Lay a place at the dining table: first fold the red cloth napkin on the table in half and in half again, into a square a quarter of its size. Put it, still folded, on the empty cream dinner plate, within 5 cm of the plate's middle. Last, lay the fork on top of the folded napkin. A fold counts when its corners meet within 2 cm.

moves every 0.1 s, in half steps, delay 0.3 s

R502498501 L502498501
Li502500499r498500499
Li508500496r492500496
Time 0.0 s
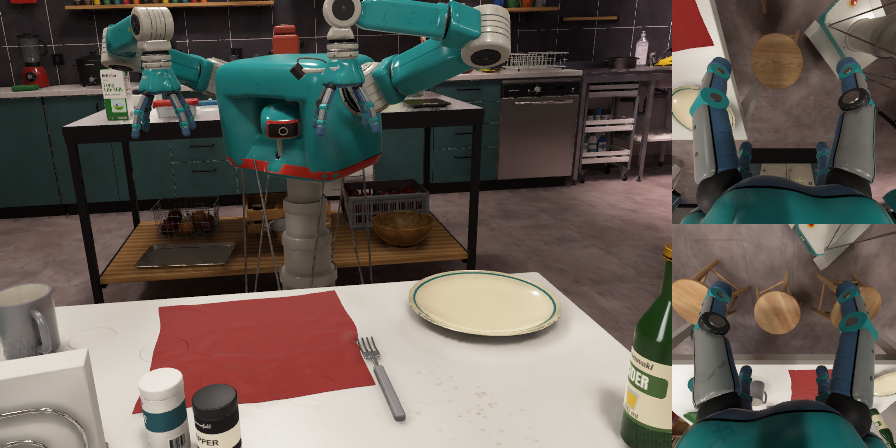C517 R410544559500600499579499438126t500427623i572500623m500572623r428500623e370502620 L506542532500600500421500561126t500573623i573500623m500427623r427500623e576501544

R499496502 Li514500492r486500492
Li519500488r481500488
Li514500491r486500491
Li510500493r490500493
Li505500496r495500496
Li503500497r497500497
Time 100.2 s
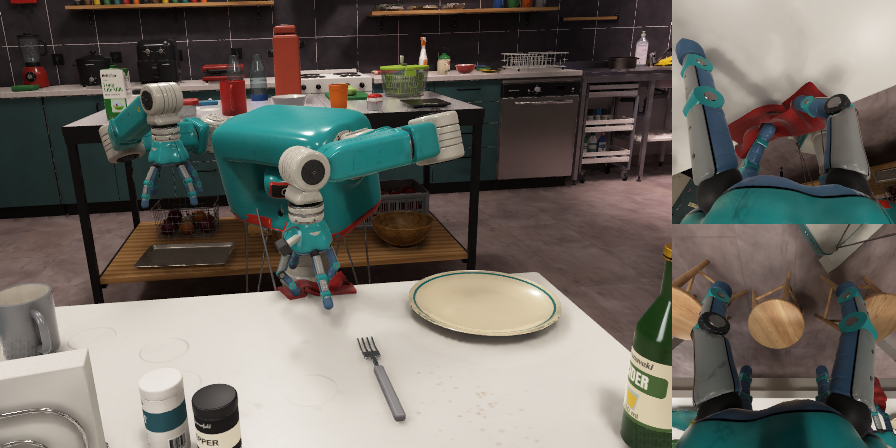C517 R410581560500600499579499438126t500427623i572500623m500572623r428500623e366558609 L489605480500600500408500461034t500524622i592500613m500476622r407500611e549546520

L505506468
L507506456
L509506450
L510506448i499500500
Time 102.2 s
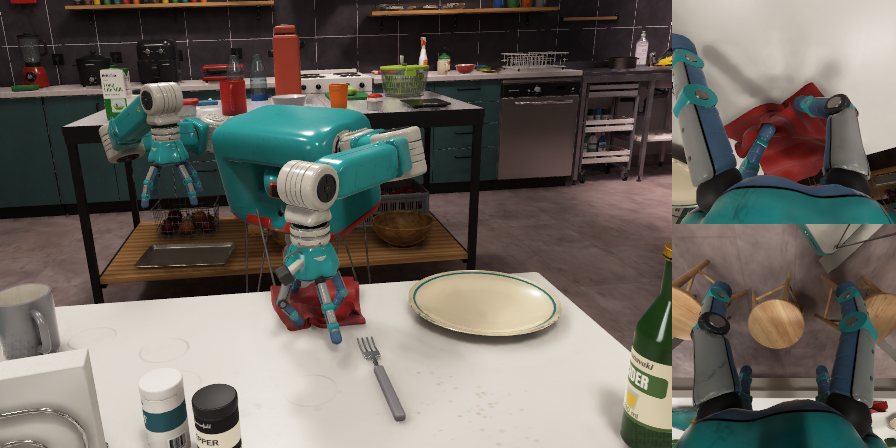C517 R410581560500600499579499438126t500427623i572500623m500572623r428500623e366558609 L492605452500600500409500459035t500524622i595500610m500476621r406500610e531552513

L507508515503462499500t500507501m500490502
L509508510503464499500t500505501m500490502
L511510506501464498500
L513510506501462498500m500492501
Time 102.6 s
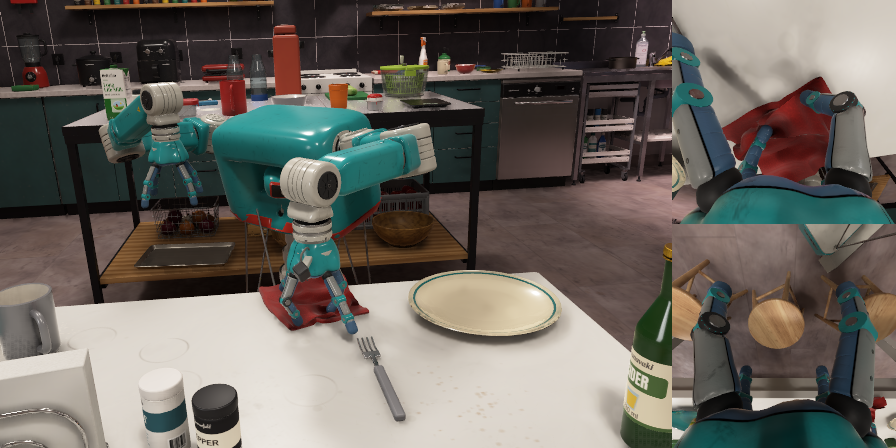C517 R410581560500600499579499438126t500427623i572500623m500572623r428500623e366558609 L492605456500600499425499434051t500534623i596500608m500469622r404500609e536550514

L513510505501462498500
L514510503503462499500m500492501
L514510503503462499500t500501500m500496501
L514508503501462498500t500495499i498500502m500507500r501500501
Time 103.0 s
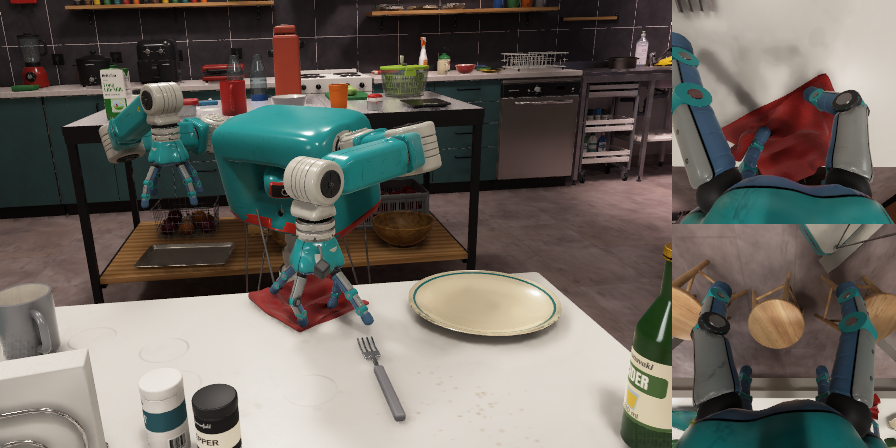C517 R410581560500600499579499438126t500427623i572500623m500572623r428500623e366558609 L494605457500600499443499418056t500536623i596500608m500467622r404500609e538550515

L514508503501462498500t500489497i496500504m500516496r504500503
L514508503503462499500t500483495i495500504m500523493r505500504
L512506502503462499500t500489497i495500504m500515495r505500504
L512502502500462500500t500496501i495500504m500505500r505500504
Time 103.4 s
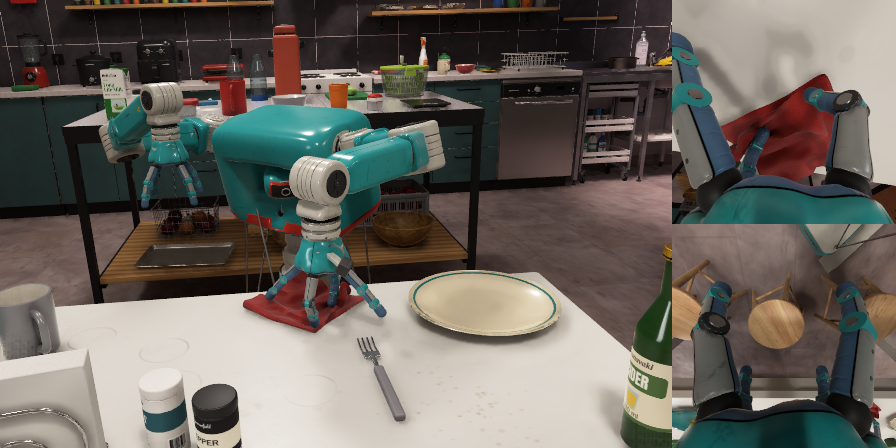C517 R410581560500600499579499438126t500427623i572500623m500572623r428500623e366558609 L496605458500600499468499405055t500535623i596500608m500467622r404500609e540550515

L511500504500464500500t500501503i495500504m500498503r505500504
L513500505501464498500t500503503i494500504m500496504r506500504
L512502502501462498500i496500503r506500504
L512502502500462500500t500502502i499500501m500498502
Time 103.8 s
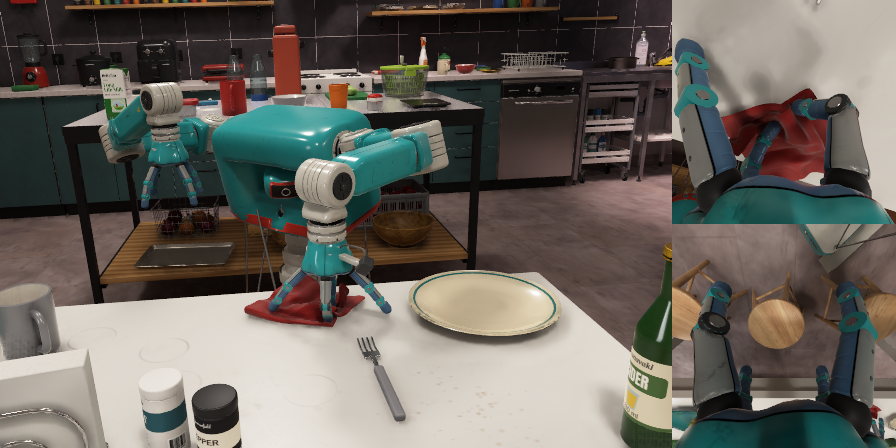C517 R410581560500600499579499438126t500427623i572500623m500572623r428500623e366558609 L498606458500600500496500400021t500520619i591500613m500485617r410500613e541550516

L512502502502464501500t500502502i501500499m500497502r499500500
L510504501502474501500t500502502i504500497r496500498
L506504502501486498500i506500496r495500497
L506504502501496498500r495500496
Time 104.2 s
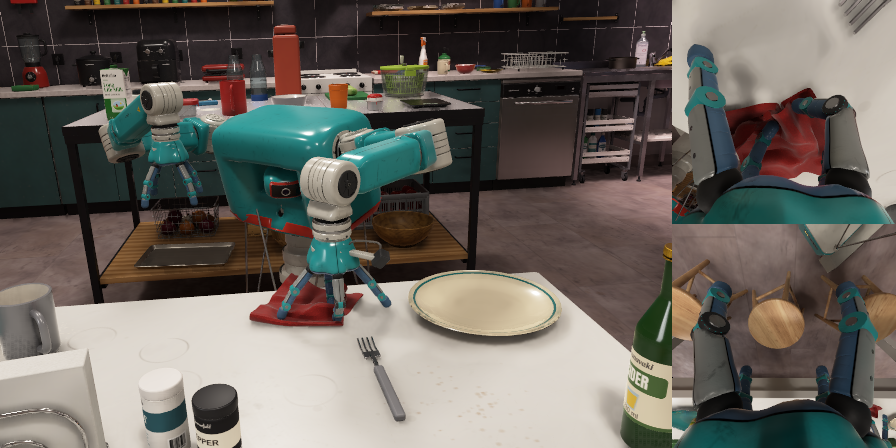C517 R410581560500600499579499438126t500427623i572500623m500572623r428500623e366557609 L500605458500600499523499403025t500520621i586500617m500482620r416500618e543549517

Li506500495r494500495
Lm500497502
Li501500499
Lt500504502m500496502
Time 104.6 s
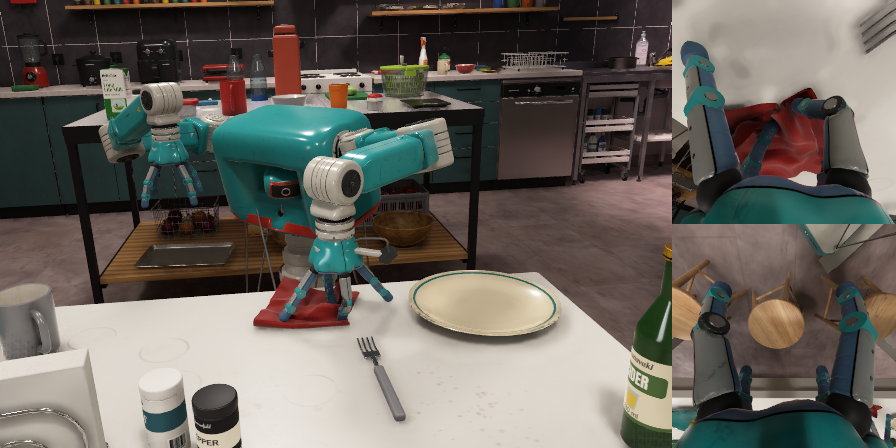C517 R410581560500600499579499438126t500427623i572500623m500572623r428500623e366558609 L501605458500600500535500406025t500520621i591500613m500481621r411500614e544549517

Lt500509502i501500499m500490502
Lt500514502i503500497m500484502
Lt500515502i504500497m500483502r497500497
L502506501t500514501m500484501
Lt500512501m500486501r498500498
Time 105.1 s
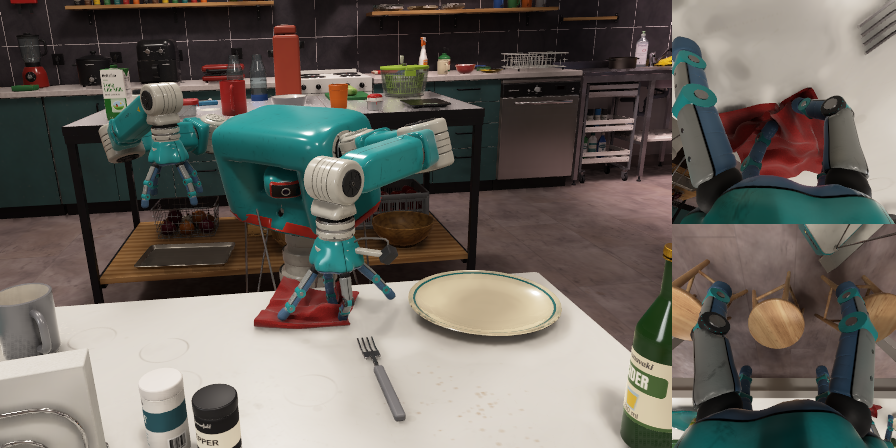C517 R410581560500600499579499438126t500427623i572500623m500572623r428500623e366557609 L501605458500600500535500406028t500521622i593500611m500480622r409500613e544549517

Lt500510501m500487501r497500498
Lt500508501m500489501
L502504501t500507501m500490501
L502502501m500490502r497500497
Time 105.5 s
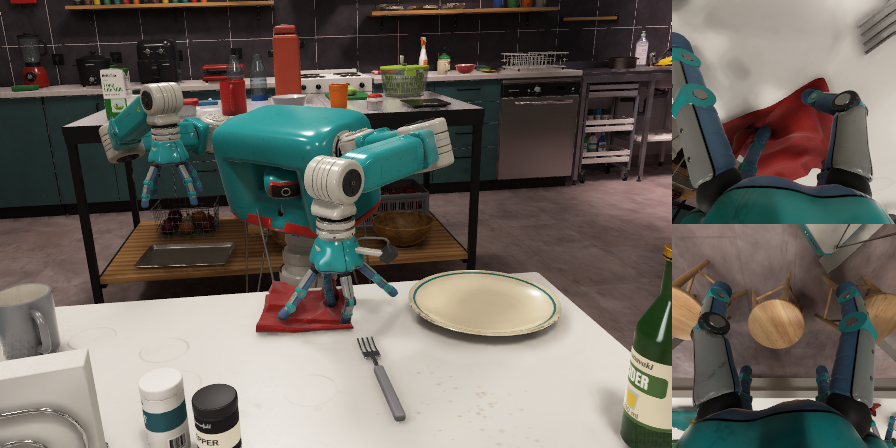C517 R410581560500600499579499438126t500427623i572500623m500572623r428500623e366558609 L501605458500600500535500406056t500535622i597500608m500466622r410500614e544549517

Lm500491502r497500497
L502500501t500497500i499500501m500504500r496500497
Lt500487497i497500503m500518496r498500498
Lt500478494i495500504m500529490r501500500
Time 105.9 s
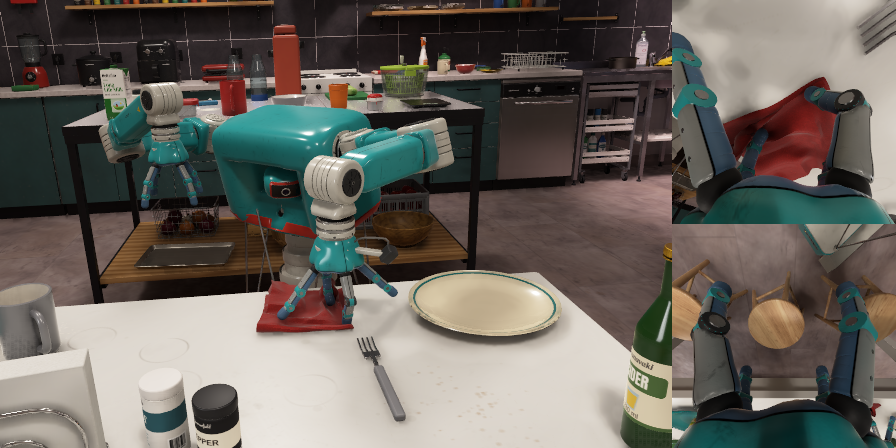C517 R410581560500600499579499438126t500427623i572500623m500572623r428500623e366558609 L501605458500600500535500406062t500538623i597500608m500462622r408500612e544549517

Lt500480494i494500505m500527490r504500503
Lt500490498i495500504m500512497r504500503
Lt500498501i495500504m500500503r503500502
Lt500502503i495500504m500495505
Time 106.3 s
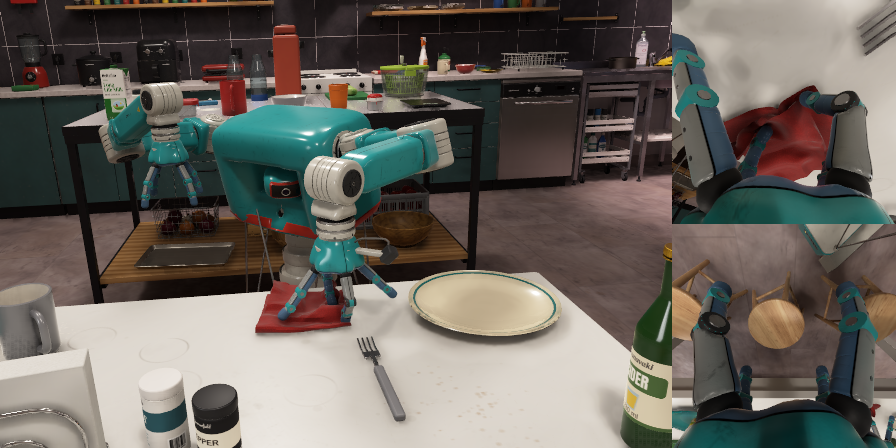C517 R410581559500600499579500438126t500427623i572500623m500572623r428500623e366557609 L501605458500600500535500406027t500523619i593500612m500482617r410500614e544549517

Lt500502503i495500503m500495505
Lt500500502i498500501m500497503r497500498
Li501500499m500499502r495500496
Lt500499501i501500499r493500495
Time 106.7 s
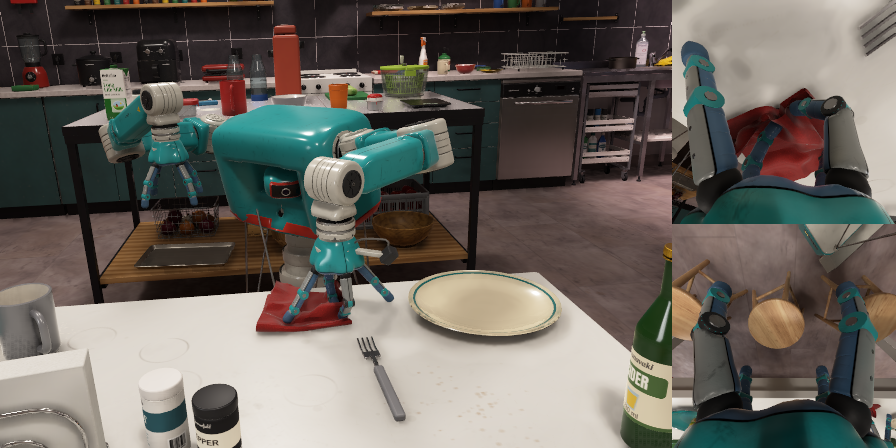C517 R410581559500600499579499438126t500427623i572500623m500572623r428500623e366557609 L501605458500600500535500406019t500518620i587500616m500486618r417500619e544549517

Lt500501501i501500499m500499501r493500495
Li502500498m500498501r493500495
Lt500502501i504500497r494500495
Li505500497m500498501
